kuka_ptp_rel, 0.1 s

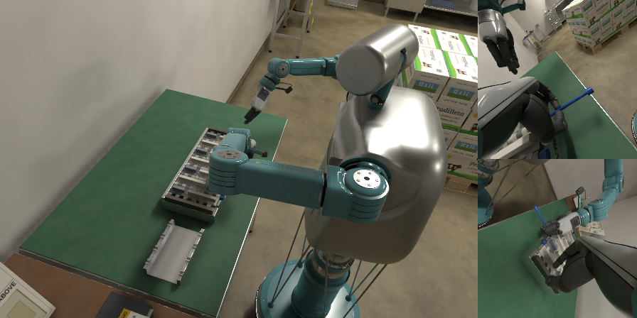R joints 37 73 -35 119 95 -55 -66, 442 -268 124, 42 0 -91, 0 100 0, 11, tips 16 29 124, 15 65 126, 6 44 74. L joints 92 6 -111 90 91 -31 -1, 384 -119 36, -10 -1 -99, -10 100 0, 0, tips 18 -35 106, 20 -52 108, 6 -45 63. Torso joints 313. Base. Camera 210 811 911, 17 -72 -67, -95 -30 8

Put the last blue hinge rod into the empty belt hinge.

R: GRIP(10.9)
L: PTP_REL {A1 0.23, A2 0.07, A3 -0.34, A4 0.87, A5 -1.01, A6 0.33, A7 1.39}
L: GRIP(1.1)
L: SET_index({index_x -0.2, index_y -1.9, index_z 0.3})
